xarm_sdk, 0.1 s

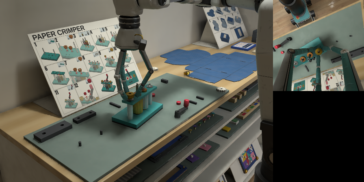R 437 107 112, -1 3 -100, 77 64 1, 31, tips 0 -21 199, 20 11 199, -19 10 199. Base. Camera -152 692 485, 63 -66 -40, -73 -69 -1
arm.set_servo_cartesian([436.5, 106.7, 112.0, 179.4, -1.4, 129.8])
arm.set_gripper_position(150)
arm.move_thumb(0.0, -21.1, 198.9)
arm.move_index(20.5, 11.0, 199.4)
arm.move_middle(-18.5, 10.2, 199.4)
base.move(0.0, 0.0, 0.0)

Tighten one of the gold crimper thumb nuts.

arm.set_servo_cartesian([436.4, 106.3, 111.1, 179.3, -1.4, 166.8])
arm.set_gripper_position(159)
arm.move_thumb(0.0, -22.1, 199.1)
arm.move_index(20.7, 11.2, 199.4)
arm.move_middle(-20.3, 11.5, 199.3)
base.move(0.0, -0.1, 0.0)
